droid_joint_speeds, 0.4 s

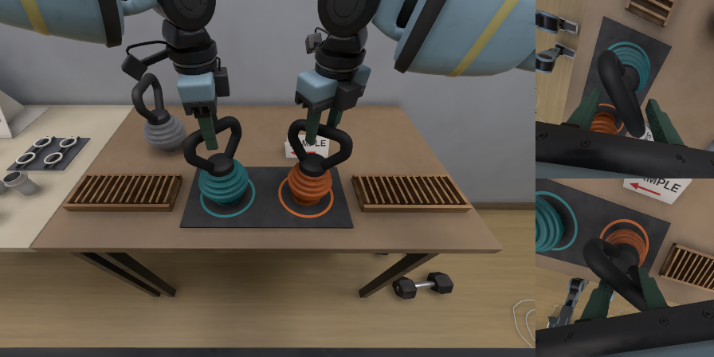R joints 137 24 -95 87 104 -93 32, 546 -104 988, 1 0 -100, 51 -86 1, 39. L joints 156 19 -122 86 125 -76 151, 547 109 992, 0 0 -100, 99 14 0, 62. Torso joints 354. Base. Head 0 50. Camera 209 0 1251, 64 0 -77, 0 -100 0

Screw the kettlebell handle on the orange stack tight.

[0.12, -0.02, -0.18, 0.00, 0.10, 0.10, 2.14, 1.00, -0.22, 0.10, 0.31, 0.02, -0.27, -0.18, -1.54, 0.92, 0.001, 0.000, 0.000, 0.000, 0.00, 0.00]
